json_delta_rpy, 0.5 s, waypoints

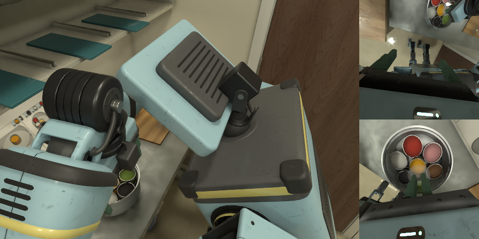R 476 44 972, 0 0 -100, 83 -56 0, 13. L 309 218 1206, 0 -21 -98, -2 -98 21, 110. Base. Camera 129 464 1582, 22 -75 -63, -95 -31 4

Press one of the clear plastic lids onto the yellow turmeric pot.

{"right": {"position": {"x": 0.1, "y": 5.8, "z": -5.8}, "rotation": {"roll": 0.2, "pitch": -0.1, "yaw": 0.0}, "grip": 0.05}, "left": {"position": {"x": -0.3, "y": -0.2, "z": -0.1}}, "base": {"forward": -0.1, "left": -0.1, "turn_left": 0.0}}
